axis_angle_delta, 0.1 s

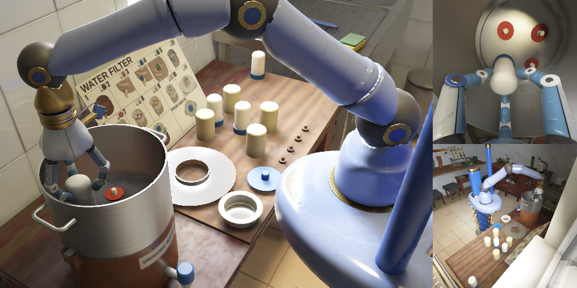R 448 431 252, -1 0 -100, -97 26 1, 46, tips 0 -31 146, 26 15 146, -27 17 146. Base. Camera -144 671 805, 54 -57 -62, -73 -68 -1

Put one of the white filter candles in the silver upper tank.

position: 0.0 0.0 0.1; rotation: 0.00 -0.01 1.00 0.7; gripper: 4.8; thumb: 0.0 -0.1 0.0; index: 0.2 0.1 0.0; middle: -0.1 0.0 0.0
base: 0.0 0.0 0.0
